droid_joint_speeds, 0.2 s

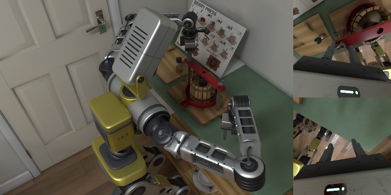R joints 121 71 -116 129 -80 86 12, 330 -271 151, 0 0 -100, 69 -73 0, 58. L joints 102 44 -88 96 -80 99 -162, 460 201 213, 0 0 -100, -57 -82 0, 43. Torso joints 329. Base. Camera -283 -771 1198, 31 62 -72, 85 -52 -9

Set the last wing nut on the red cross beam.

[0.01, 0.01, 0.00, 0.02, 0.00, 0.01, 0.01, 0.47, 0.00, 0.01, 0.01, 0.02, 0.00, 0.00, -0.02, 0.50, 0.000, 0.000, 0.000, 0.00]
